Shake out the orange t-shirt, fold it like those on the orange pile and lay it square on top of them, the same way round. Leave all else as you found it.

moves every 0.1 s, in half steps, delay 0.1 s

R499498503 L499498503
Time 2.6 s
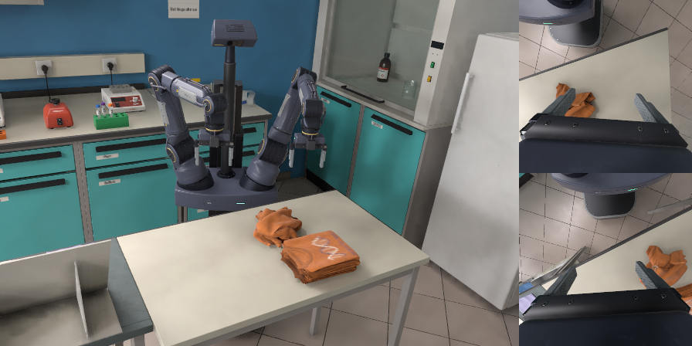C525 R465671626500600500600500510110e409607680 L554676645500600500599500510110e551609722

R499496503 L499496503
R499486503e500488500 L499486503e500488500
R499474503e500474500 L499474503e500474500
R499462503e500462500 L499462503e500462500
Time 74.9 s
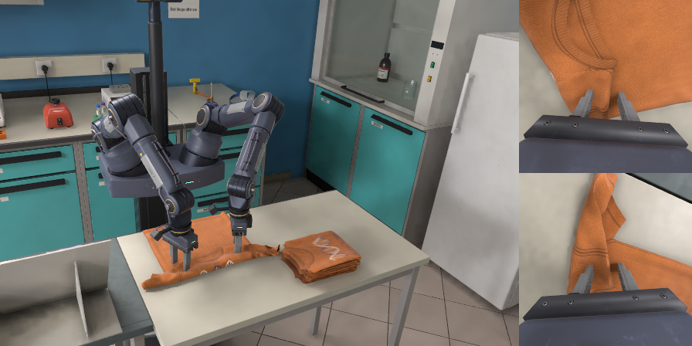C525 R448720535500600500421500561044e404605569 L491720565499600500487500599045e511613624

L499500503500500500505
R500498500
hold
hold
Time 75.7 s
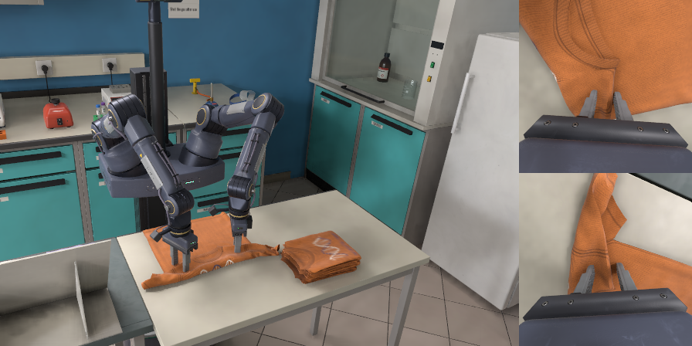C525 R448720535500600499421500561040e404605569 L491720564499600500487500599031e511613623

R502500499500500500480 L499500498500500500490
hold
R503498501500500500490 L499498498500500500490
R502498499500500500490 L499498498499500498490
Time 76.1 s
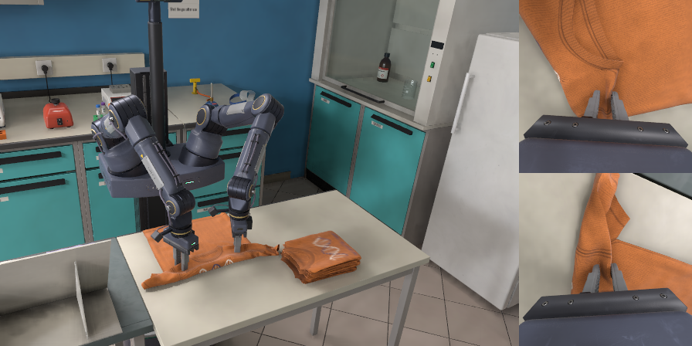C525 R449721535500600499421500561014e405606569 L491720564499600500487500599020e511614623

R502500499500500500497 L499500496499500498490
L499500498500500500497
R503500501500500500495 L499500498500500500495
R502498499 L499498498
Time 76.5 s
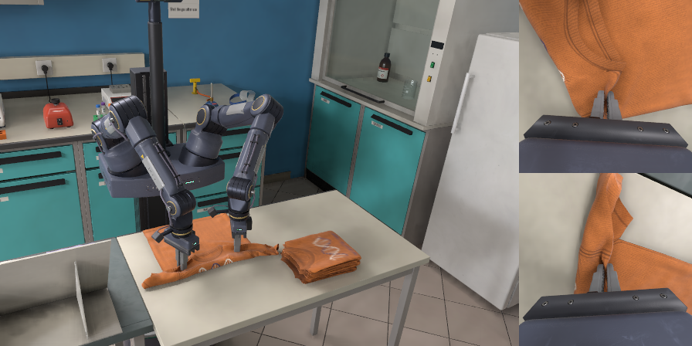C525 R449721535500600500421500561003e405606569 L491720563499600500487500599003e510614622

R502498499 L499500498
L499500498
R501500502
hold
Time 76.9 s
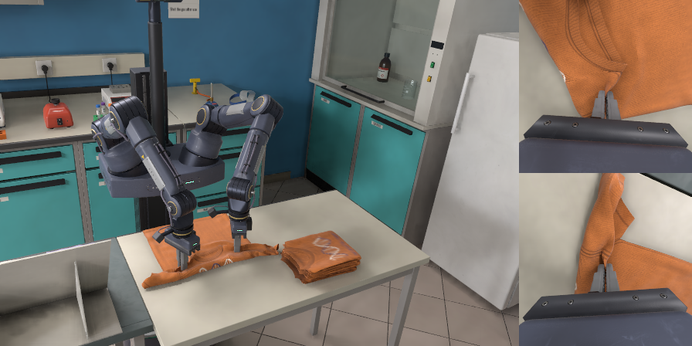C525 R450721534500600500421500561003e405607569 L491721562500600500487500599003e510614622

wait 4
R499492498500502500500 L500492500500498500500
R501484496500506500500 L501484497500494500500
R504476492500510500500 L506476492498492501500
R503470491500514500500 L509468489500490500500
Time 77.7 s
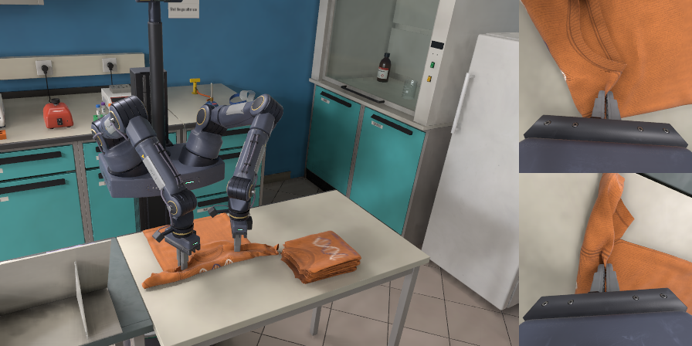C525 R450719534500600500423500564003e405606570 L492719561500600500484500599003e510613622

R503466489500516500500 L509464489500488500500
R503464489500516500500 L508462487500488500500
R502464487500516500500 L510460486500488500500
R502466487500514500500 L510462486500488500500
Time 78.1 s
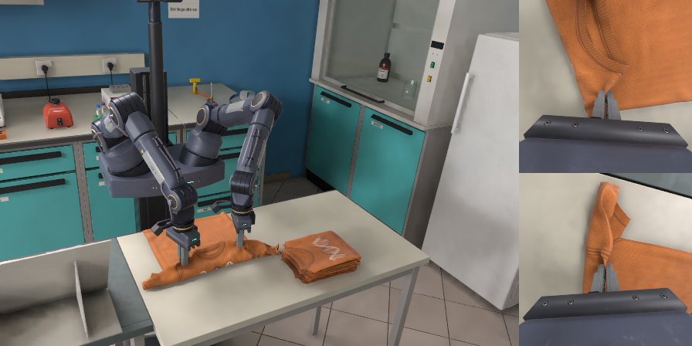C525 R451713531500600500429500571003e405604570 L494712559499600500477500597003e509611623

R503472489500512500500 L507468489500490500500e501498502
R501482496500510500500 L504478492500494500500
R500490500
hold
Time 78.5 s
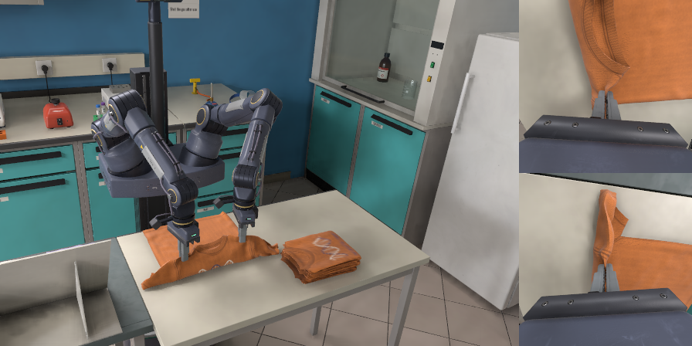C525 R452707529500600500436500577003e404602571 L496706556499600500470500595003e509609624

L498498501
hold
hold
R502494493498504501500 L504494492497496499500
R508490485497510499500 L509490482497490497500
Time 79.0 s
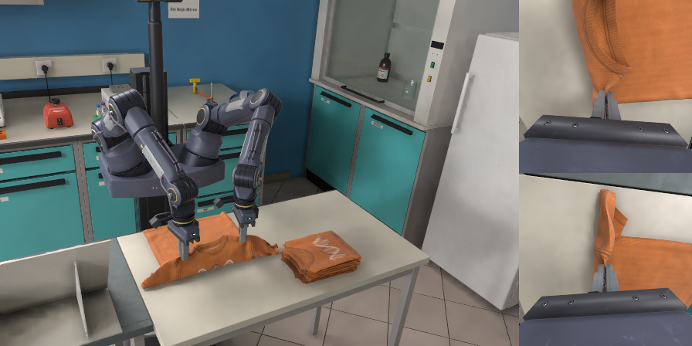C525 R452707529500600500437500577003e404602572 L495706556499600500470500595003e509609624

R513488475495516497500 L517488469495486497500
R517488467494520496500 L523488461492482496500
R519492462492522496500 L526490458492480496500
R517496461492524496500 L524494457492482496500
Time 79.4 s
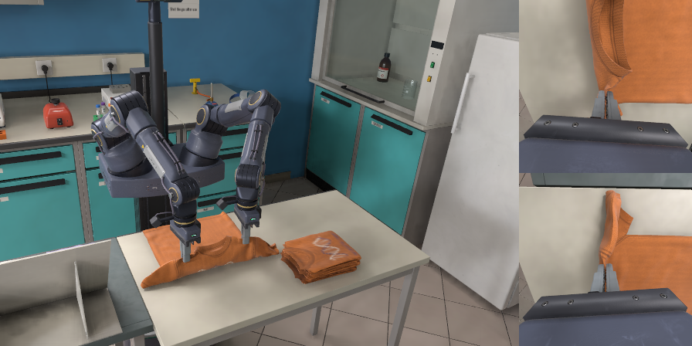C525 R454705524501600497445503583003e406603571 L499704550501600497462504592003e507610622

R517504463492520496500 L524504457492484496500
R519508460492516496500 L526512456494484496500
R519518462492516496500 L526520458494484496500
R518524465492516496500 L525526460492484494500
